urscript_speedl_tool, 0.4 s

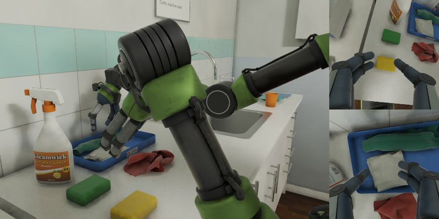R -216 269 876, -27 96 9, 53 7 85, 57, tips 0 -37 145, 12 37 146, -12 36 146. L -84 183 487, -45 82 35, 43 -15 89, 40, tips 0 29 146, 12 -28 146, -12 -28 147. Base. Camera 381, 0 24 97, 100 -1 0

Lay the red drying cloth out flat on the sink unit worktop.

speedl(in_tool([-0.071, -0.021, -0.024, -0.10, -0.03, -0.50]), a=5) # right
rq_move(151) # right
set_thumb([0.000, 0.007, 0.000]) # right
set_index([0.000, -0.008, 0.000]) # right
set_middle([0.000, -0.007, 0.000]) # right
speedl(in_tool([0.000, 0.000, 0.000, 0.00, 0.00, 0.00]), a=5) # left
rq_move(174) # left
set_thumb([0.000, 0.000, 0.000]) # left
set_index([0.000, 0.000, 0.000]) # left
set_middle([0.000, 0.000, 0.000]) # left
set_base([0.000, 0.000, 0.000])
